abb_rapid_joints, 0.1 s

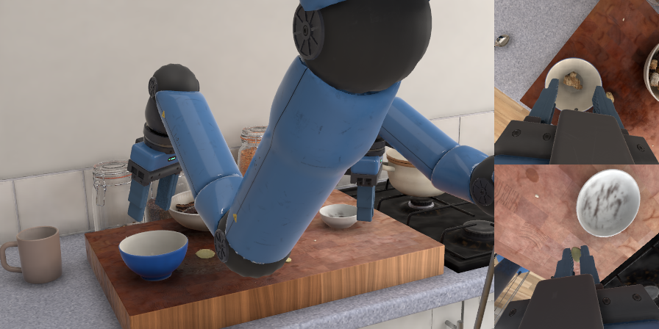R joints -7 36 77 0 -110 -43, 635 -144 109, 5 1 -100, 76 -64 4, 14. L joints 2 35 91 -10 -108 23, 660 271 185, 30 17 -94, 50 -87 0, 55. Torso joints 760. Camera -426 534 558, 89 -37 -27, -39 -92 -4
T_ROB_R: MoveAbsJ [-7.4,35.9,77.1,-0.1,-110.1,-42.6], vmax, fine, tool0;
T_ROB_R: g_MoveTo 14.4;
T_ROB_L: MoveAbsJ [2.0,34.8,91.4,-9.7,-108.2,23.5], vmax, fine, tool0;
T_ROB_L: g_MoveTo 55.0;
Set_torso [759.6];

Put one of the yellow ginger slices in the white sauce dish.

T_ROB_R: MoveAbsJ [-7.5,45.2,61.1,-0.2,-103.7,-42.4], vmax, fine, tool0;
T_ROB_R: g_MoveTo 0.0;
T_ROB_L: MoveAbsJ [1.9,34.7,91.6,-9.7,-108.3,23.5], vmax, fine, tool0;
